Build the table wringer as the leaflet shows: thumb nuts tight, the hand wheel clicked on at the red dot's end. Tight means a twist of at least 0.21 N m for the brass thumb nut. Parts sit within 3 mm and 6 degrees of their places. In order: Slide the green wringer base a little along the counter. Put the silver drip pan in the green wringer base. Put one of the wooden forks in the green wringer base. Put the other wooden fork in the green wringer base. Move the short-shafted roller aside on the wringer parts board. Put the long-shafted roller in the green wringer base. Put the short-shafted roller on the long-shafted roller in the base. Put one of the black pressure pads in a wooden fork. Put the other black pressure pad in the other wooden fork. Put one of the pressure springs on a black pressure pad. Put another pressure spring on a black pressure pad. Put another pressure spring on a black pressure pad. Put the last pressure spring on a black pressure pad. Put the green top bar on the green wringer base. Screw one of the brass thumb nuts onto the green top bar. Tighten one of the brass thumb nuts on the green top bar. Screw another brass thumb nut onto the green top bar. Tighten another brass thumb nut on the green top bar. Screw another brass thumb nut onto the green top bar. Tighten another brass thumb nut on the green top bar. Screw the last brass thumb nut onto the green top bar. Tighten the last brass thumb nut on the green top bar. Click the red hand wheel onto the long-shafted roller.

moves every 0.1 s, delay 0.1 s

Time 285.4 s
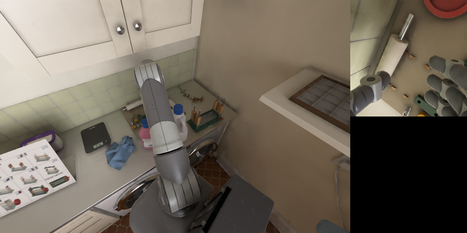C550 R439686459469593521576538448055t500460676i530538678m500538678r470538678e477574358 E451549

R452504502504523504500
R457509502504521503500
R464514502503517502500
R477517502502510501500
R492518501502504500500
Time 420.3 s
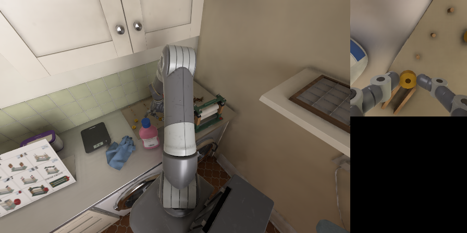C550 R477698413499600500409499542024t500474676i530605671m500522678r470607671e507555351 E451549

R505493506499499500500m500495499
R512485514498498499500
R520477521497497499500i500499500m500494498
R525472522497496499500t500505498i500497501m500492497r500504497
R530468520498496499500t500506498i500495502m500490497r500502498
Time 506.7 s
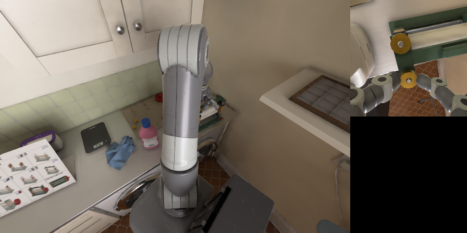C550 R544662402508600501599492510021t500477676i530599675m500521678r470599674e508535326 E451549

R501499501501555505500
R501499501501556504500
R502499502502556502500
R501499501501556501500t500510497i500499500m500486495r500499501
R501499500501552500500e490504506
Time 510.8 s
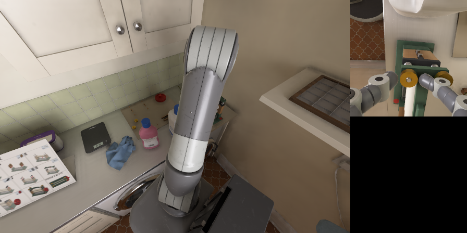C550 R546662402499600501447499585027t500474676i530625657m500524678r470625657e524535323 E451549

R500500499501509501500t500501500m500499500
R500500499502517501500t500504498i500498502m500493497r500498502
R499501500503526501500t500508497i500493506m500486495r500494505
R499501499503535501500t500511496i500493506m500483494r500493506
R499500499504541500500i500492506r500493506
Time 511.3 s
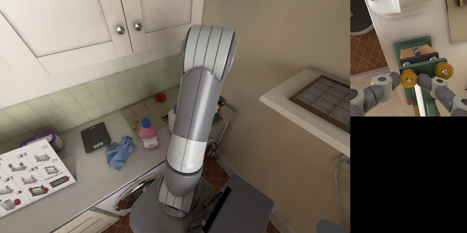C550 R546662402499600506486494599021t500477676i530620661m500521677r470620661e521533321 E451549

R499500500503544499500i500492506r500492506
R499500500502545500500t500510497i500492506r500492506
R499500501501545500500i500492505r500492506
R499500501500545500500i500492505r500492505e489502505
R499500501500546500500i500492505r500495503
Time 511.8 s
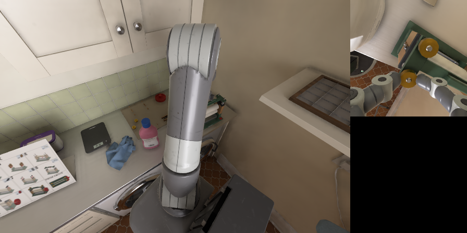C550 R545662402505600507566491575021t500477676i530607670m500521678r470609670e514533322 E451549

R499500501500547499500i500492505
R500500501500549499500i500493504r500496502
R500500501500552501500
R501499501500554504500r500495503
R501499501501555505500i500498500r500495502
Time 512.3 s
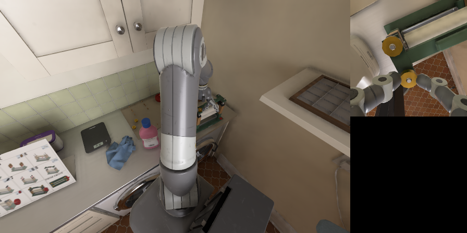C550 R544662402506600500599494487021t500477676i530599675m500521678r470602673e507536328 E451549

R501499501501555504500
R502499501502556502500t500510497i500498501m500485495r500497501e493505507
R501499501501556501500i500497501r500496502
R501499500501551500500
R501500500500542500500
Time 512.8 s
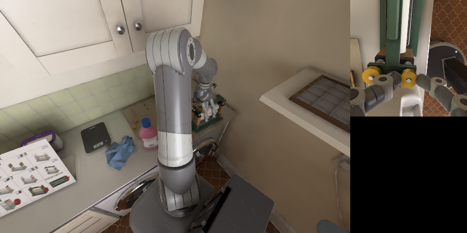C550 R544662403501600499538499407020t500477676i530594676m500521678r470596676e501539332 E451549

R501500500500528500500
R501500500500512500500
hold
R501500500500500500500
hold
R501499500500499499500t500506498m500491497
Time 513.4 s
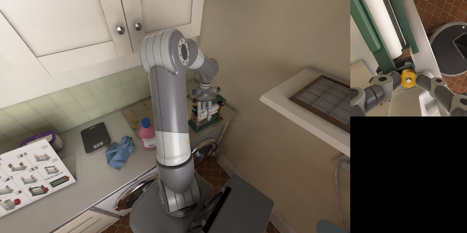C550 R545662404500600499512499401020t500477676i530594676m500521678r470595677e499540333 E451549

R501498500500497499500t500501500m500499500
R501497500500492500500t500499500m500501500
R501496500500483500500t500497500m500502500
R501496499500471500500t500496499m500503499
R499497499500457501500t500495499i500507497m500504499r500507497
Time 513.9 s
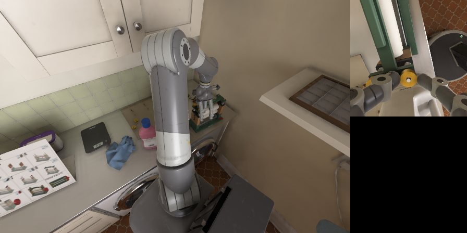C550 R545660403501600499539498408026t500474676i530594676m500524678r470595677e501539332 E451549

R499498500500448501500i500519490r500517491
R500500500500446500500t500498500i500520489m500502500r500521487
R500500500500446500500i500518488r500518487
R499500499500447500500i500513490r500512491
R500500499500448500500i500509492r500509493e516495492
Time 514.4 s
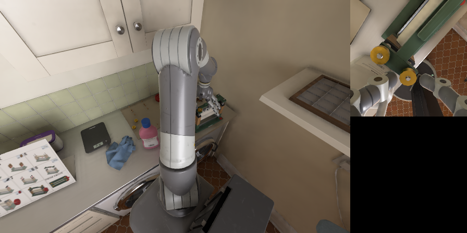C550 R544660403502600500599498485033t500471676i530618662m500527678r470619662e508536327 E451549

R500499500500449501500i500506495
R501499500500450501500r500503497
R500500499500450500500r500501499
R499500499500450500500r500501499
R500500499500450500500r500503497
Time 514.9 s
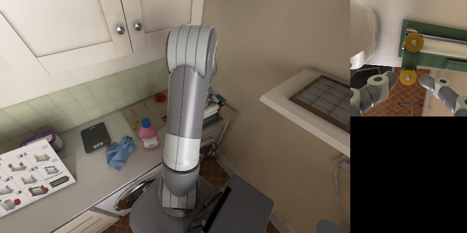C550 R545660402501600501567499575033t500471676i530625657m500527678r470622659e515534324 E451549

R501500500500450500500r500503497
R500500500500450501500
R500500500500450501500
R501500500500453500500
R500502500500461500500
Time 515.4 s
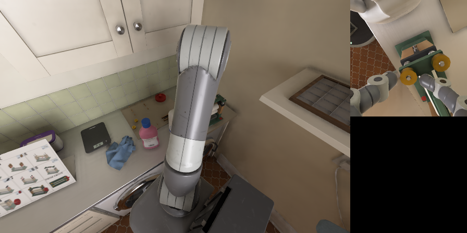C550 R546660402499600501477499597033t500471676i530624657m500527678r470622659e521534322 E451549

R500503500500471500500
R500504500500481500500
R500503500500489500500
R500502500500495500500
R500501500500498500500
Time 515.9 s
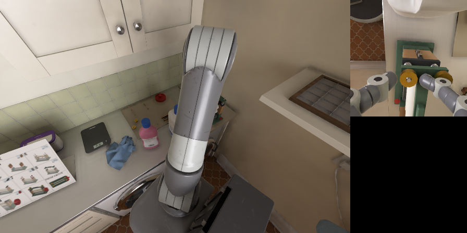C550 R546662402499600501446499584033t500471676i530624657m500527678r470622659e523535323 E451549

hold
hold
R500500500500501500500t500503500m500498500r500503498
R500500500500503500500t500511500m500490500
R500500500501506500500t500502499i500499501m500497499r500501499
R500499499501509501500t500502500i500501500m500499500r500501499
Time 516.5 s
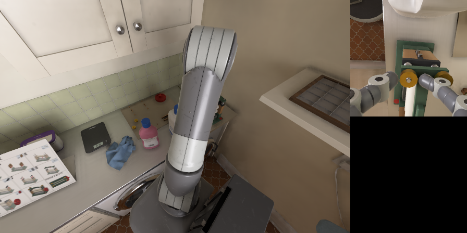C550 R546662402499600501448499585025t500475676i530624657m500523678r470624658e523534323 E451549

R500499499502517501500t500503499i500499501m500495499r500499501
R500500500503526501500t500508498i500495504m500488497r500494505
R499501499504535501500t500511496i500491507m500483494r500493506
R499501499504541500500i500491507m500486495r500492506
R499500499503544500500t500511497i500494504m500485495r500492506
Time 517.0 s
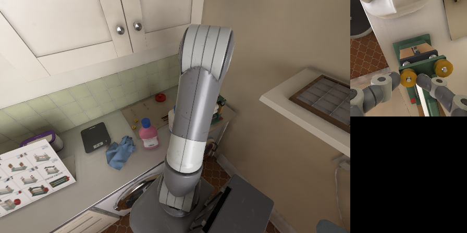C550 R546662402499600507494493600021t500477675i530614666m500521677r470619662e519533321 E451549

R499500500502545500500t500510497i500497502r500492506e489499500
R499500501500545500500r500492505
R499500501500545500500i500502499r500492505
R499500501500546499500r500492505
R499500501500547499500r500492505
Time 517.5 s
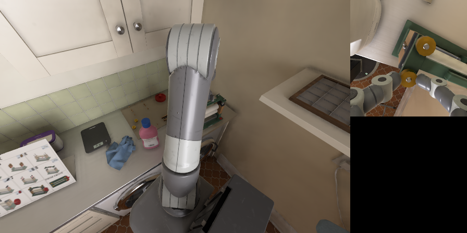C550 R545662402506600506572491569021t500477675i530606671m500521678r470606670e512533323 E451549

R500500502500549500500r500492504
R500500502500552501500
R501500502500554503500
R502500501501555505500r500497501e496507511
R502499501502556505500
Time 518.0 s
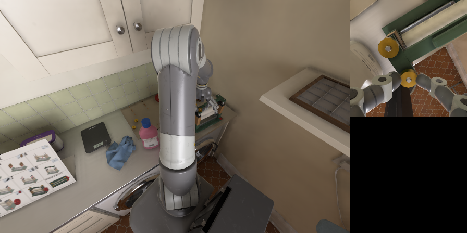C550 R544662403505600499597495476021t500477675i530608670m500521678r470597675e506537329 E451549

R501500500501556503500t500509497m500487495
R501500501500556501500
R501500501500551500500
R501500500500541500500m500486495
R501500500500528500500e494502503
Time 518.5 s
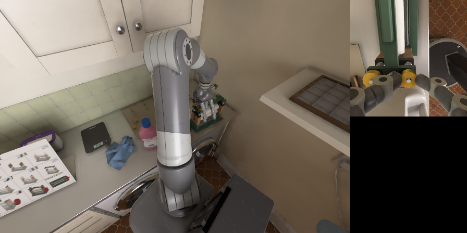C550 R545662404500600499530499405019t500478675i530608670m500520677r470595676e499540333 E451549

R501500500500513499500
hold
hold
R501499500500498500500t500508498m500487496
R501498500500495500500t500503499m500495498
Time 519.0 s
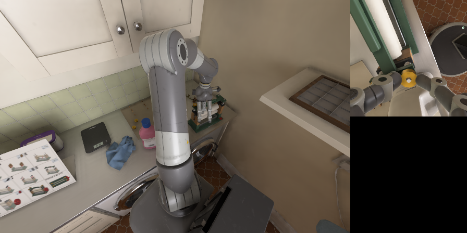C550 R545662404501600499513498401020t500477675i530608670m500521678r470595676e499540333 E451549

R501497500500486500500t500499500m500501500
R500496500500476500500t500498500m500502500
R500496500500462500500t500497500m500503500
R499498500500450501500t500496500m500504500
R499499500500445501500m500503500
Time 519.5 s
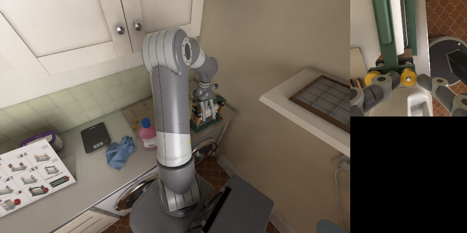C550 R545660404501600499557498418026t500475676i530608670m500524678r470595676e503538330 E451549

R500500499500444500500i500508494m500502500r500514493
R500500499500445500500t500498500m500501500r500520489
R500500499500447500500i500508494m500501500r500520488
R500500500500449500500i500509492r500515489
R500499500500450501500i500508493r500510492
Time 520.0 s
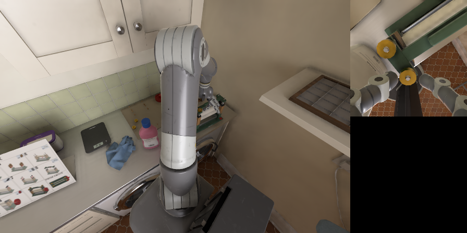C550 R545660402502600500600498510032t500471676i530616664m500527678r470615665e510535326 E451549

R500500499500450501500i500507494r500507494
R500500499500450500500
R500500500500450500500r500502498e514498494
R500499500500449500500
R501500500500449500500
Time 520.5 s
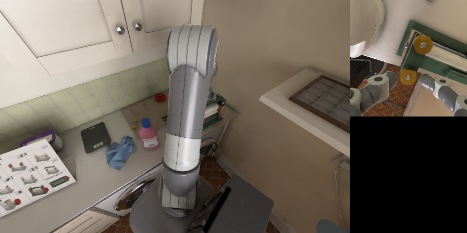C550 R545660402501600501547499588033t500471676i530625657m500527678r470624658e517534323 E451549

R500500500500450500500
R500500500500452500500
R500501500500459501500
R501503499499468500500
R501504500500478500500
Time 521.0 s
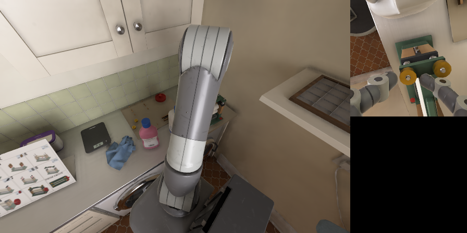C550 R546660402499600501462499592033t500471676i530625657m500527678r470624657e522534323 E451549

R500503500500487500500
R499502499500494500500
R500501500500497500500
R500501500
hold
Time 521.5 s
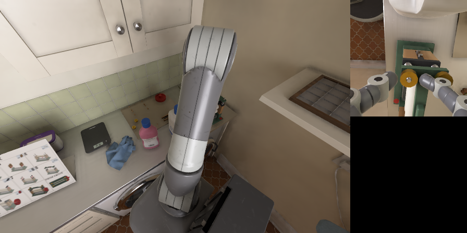C550 R546662402499600501445499583033t500471676i530625657m500527678r470624657e523535323 E451549

hold
Rt500501500m500499500
R500500500500501500500t500509500m500491500
R500500500501503501500t500503499m500496499r500499501
R500500500501506501500t500506498i500497502m500491497r500495504
R500499499501509500500t500508497i500493506m500487495r500493506
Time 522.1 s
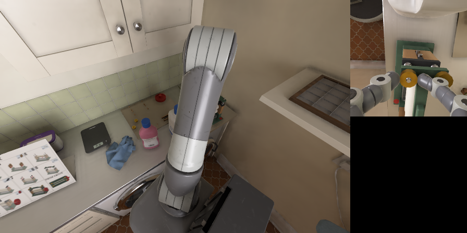C550 R546662402498600502448498585026t500475676i530625657m500523678r470624657e523535323 E451549

R500500499502517500500t500509497i500493506m500485495r500492506
R500500499503526501500t500509497i500492506m500484495r500492506
R500499499503535501500t500510497i500492506r500492506
R499500499504542501500i500492506r500492505
R499500500504544500500i500492505r500492505
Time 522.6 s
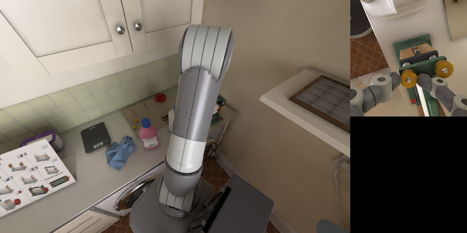C550 R546662402499600506494494600023t500476675i530613666m500522678r470612667e519533321 E451549

R499499500502544499500i500492505r500492505
R499500501500545500500t500509497i500493504r500492505
R499500501500546500500i500492504m500484494r500492505e489502505
R500500501500546500500r500493504
R500500501500547500500i500494503
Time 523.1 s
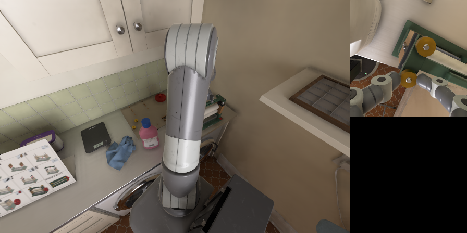C550 R545662402506600506572491568023t500476675i530601673m500522678r470600674e512533323 E451549

R500499502500549499500i500494502r500498501
R500499501500552501500
R501499501500554503500
R501499501501555505500
R501499501502555504500
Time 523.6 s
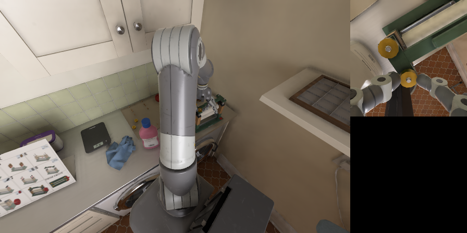C550 R544662403505600499597495476022t500476675i530594676m500521678r470597676e505537329 E451549

R500500500501556503500t500509498r500499500
R500499500501556501500e490505507
R500500500500551500500r500499500
R500501500500542500500r500498500
R500501500500529500500
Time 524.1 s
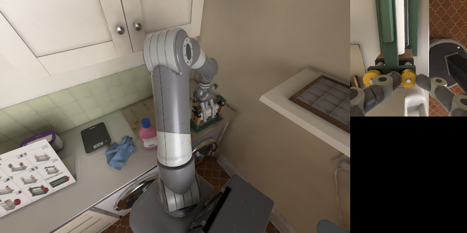C550 R545661404501600499531499405020t500477675i530594676m500521677r470596676e499540333 E451549

R500502500500513500500
hold
hold
R498501499499498500500t500507497m500488496
R499500499499495500500t500503499m500495499
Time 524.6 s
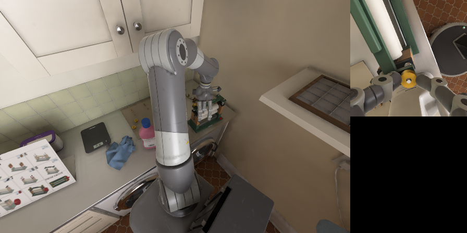C550 R545661404500600499513499401021t500477675i530594676m500521677r470594676e498540333 E451549

R499499500500486500500t500499500m500501500
R499497499500476500500t500498500m500502500
R499497499500467500500t500497500m500503500
R500498500500460500500t500496500m500503500
R500499500500457500500t500496500i500512494m500503500r500512494
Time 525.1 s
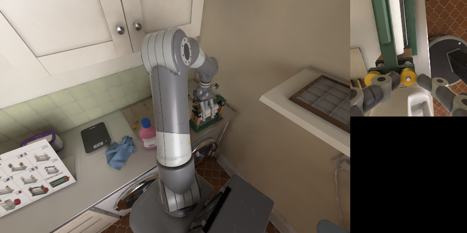C550 R545660403501600499553499415026t500475676i530594676m500523678r470594676e502538331 E451549

R500500500500457500500i500517491m500502500r500517491
R500502500500461500500i500521488m500502500r500521488
R500503500500468500500i500514491r500515490
R500504500500478499500i500511492r500512492
R499504500499486498500i500509493r500509493
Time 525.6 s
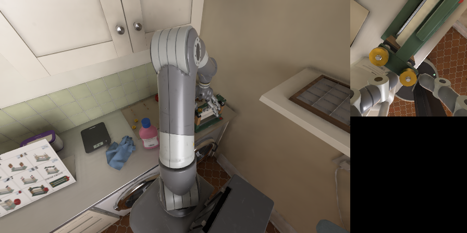C550 R544661403502600500596498471032t500471676i530616664m500526678r470617663e506537329 E451549

R499503500499493497500
R499502500500497497500i500504497r500502498
Rr500503497
Rr500504496
hold
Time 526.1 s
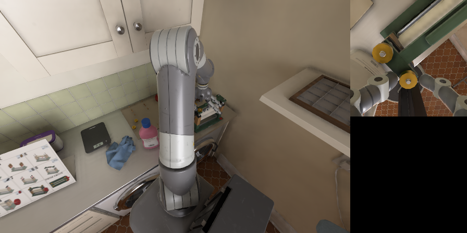C550 R545662403506600500598494481032t500471676i530625657m500527678r470622660e505537329 E451549

Rr500504496
Rt500503500m500497500r500503497
Rt500504500m500496500
Rt500504500
Rt500504500m500496500
Rt500499500m500496500
Rm500496500
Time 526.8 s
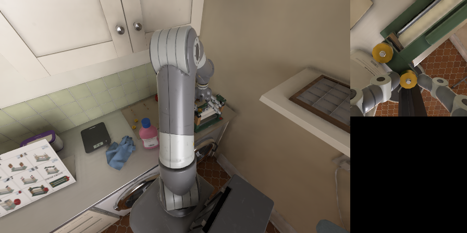C550 R545662403506600500598494481025t500474676i530625657m500522678r470621660e505537329 E451549

Rt500510497i500498501m500485495r500502498
Rt500522492i500495504m500470486r500499501
Rt500530486i500493506m500459476r500495504
Rt500529486i500492506m500460477r500493506
Rt500527488i500492506m500462479r500492506
R500500500500505502500i500492506r500493505
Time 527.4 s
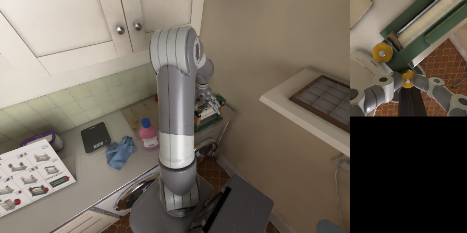C550 R545662403506600500598494481013t500479674i530614665m500515675r470613667e505537329 E451549

R500502499500511503500t500526488i500492505m500465481
R500505499500518502500t500516493i500492505m500468482
R499506500499524501500t500514494i500492505m500471484r500501499e498504506
R499506500499526500500t500511496i500492505m500475488
R499506500499526500500t500508497i500493504m500479490
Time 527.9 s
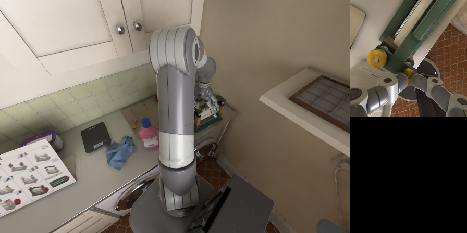C550 R545661403503600499585497448004t500487672i530603673m500514676r470604673e504537330 E451549

R499506500500527500500t500506498i500496502m500482492
R499506500500527500500t500505498m500485493r500504497
R499506500499526500500t500503499i500498501m500487494
R499506501499527500500t500503499m500488495
R499506501499527500500t500502500m500489496
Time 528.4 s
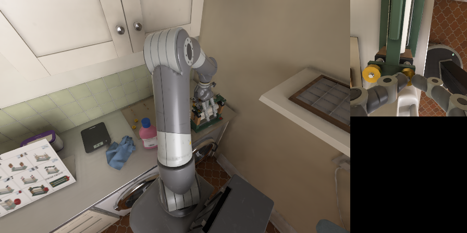C550 R545661404502600498550497413005t500486672i530598675m500514676r470602674e501539332 E451549

R499506501499526500500m500488495
R500506501499524500500t500503499i500499500
R500507501499521500500
R500507501500513500500
Rt500504499i500498501m500486495
